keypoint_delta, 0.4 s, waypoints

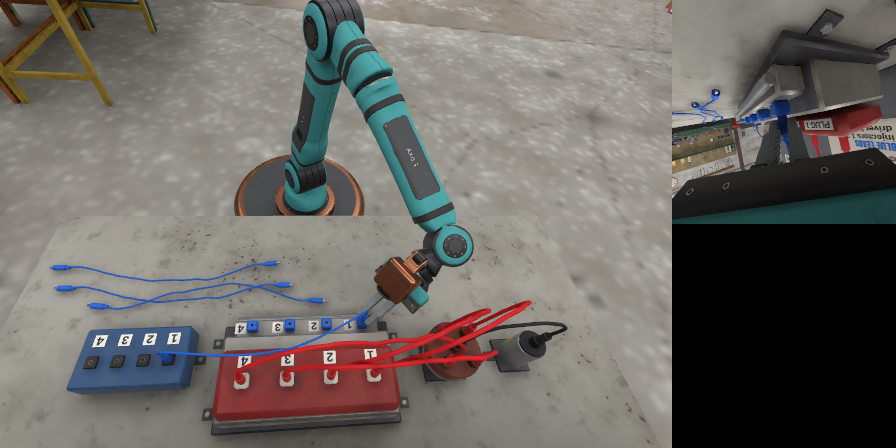R 113 635 231, -73 41 -55, 60 0 -80, 12. Base. Camera 720, 6 81 59, 100 -8 0

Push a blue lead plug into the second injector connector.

R501500500492500511507500492 B500500500
